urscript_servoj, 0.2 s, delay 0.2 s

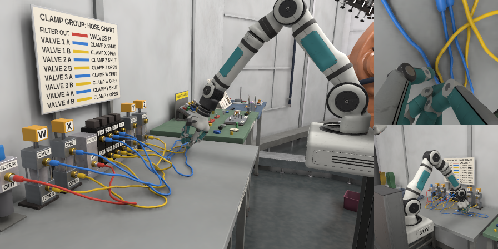R joints 4 29 114 28 16 28, 642 -11 43, 40 10 -91, 50 -86 13, 25, tips 0 -16 146, -20 6 93, 17 23 147, -10 13 147, 12 4 124. Torso joints 670. Base. Camera 160 1069 393, 40 -89 -22, -91 -41 1
servoj([0.0766, 0.4990, 1.9837, 0.4886, 0.2842, 0.4946])
rq_move(215)
set_thumb([0.000, -0.016, 0.146])
set_index([-0.020, 0.006, 0.093])
set_middle([0.017, 0.023, 0.147])
set_ring([-0.010, 0.013, 0.147])
set_little([0.012, 0.004, 0.124])
set_torso([0.670])
set_base([0.000, 0.000, 0.0000])

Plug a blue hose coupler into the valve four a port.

servoj([0.1364, 0.5354, 1.8666, 0.4347, 0.3887, 0.4975])
set_ring([-0.010, 0.014, 0.147])
set_little([0.013, 0.005, 0.122])
